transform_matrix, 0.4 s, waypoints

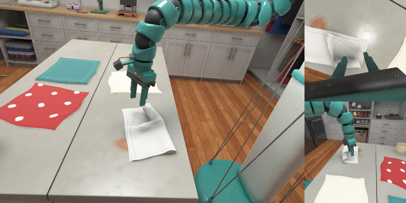R 704 129 954, 6 5 -100, 60 -80 0, 50. Camera 701 700 1317, -8 -84 -54, -99 3 10
matrix: 0.800 0.597 0.060 0.704 0.596 -0.802 0.046 0.129 0.075 -0.001 -0.997 0.954; gripper: 0.050

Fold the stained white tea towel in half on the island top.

matrix: 0.771 0.636 0.036 0.711 0.635 -0.772 0.034 0.115 0.050 -0.003 -0.999 0.951
